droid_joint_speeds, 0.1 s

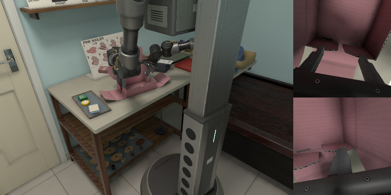R joints 19 15 -55 85 -9 -67 -29, 490 -97 76, 44 3 -90, 90 6 44, 0. L joints 14 -3 -11 77 -37 -91 -47, 471 129 82, 1 0 -100, -100 9 -1, 76. Torso joints 946. Base. Camera -575 685 676, 69 -50 -52, -60 -80 -3

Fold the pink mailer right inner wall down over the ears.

[0.00, 0.00, -0.01, 0.01, 0.01, 0.00, 0.00, 1.00, 0.09, 0.02, -0.04, -0.15, 0.04, 0.08, 0.00, 0.31, 0.000, 0.000, 0.000, 0.00]
